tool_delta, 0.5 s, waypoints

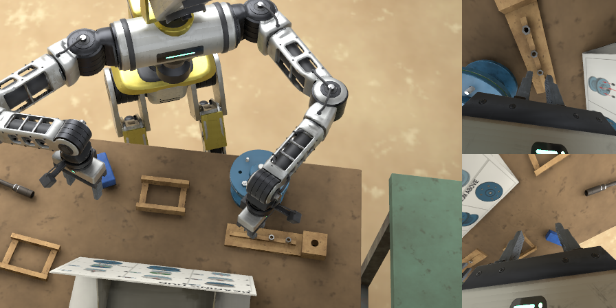R -257 1505 849, 0 100 0, -87 0 49, 65. L 151 1607 803, 1 100 1, -61 1 -79, 26. Base. Camera 2466, 5 84 53, 100 -6 0

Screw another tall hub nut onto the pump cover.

R500500500 L501502511500500500503 B500500500
